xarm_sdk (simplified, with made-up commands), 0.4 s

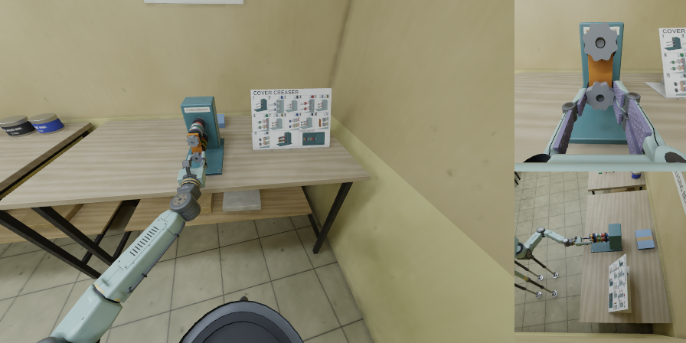R 849 111 94, 100 -7 1, -7 -100 0, 42. Base. Head -12 40. Camera 239 -17 508, 75 -15 -64, -20 -98 0
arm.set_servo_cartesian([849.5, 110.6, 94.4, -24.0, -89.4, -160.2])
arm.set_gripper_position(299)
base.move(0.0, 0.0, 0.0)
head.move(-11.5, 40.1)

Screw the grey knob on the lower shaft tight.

arm.set_servo_cartesian([849.5, 110.6, 94.5, -88.9, -54.7, -95.5])
arm.set_gripper_position(234)
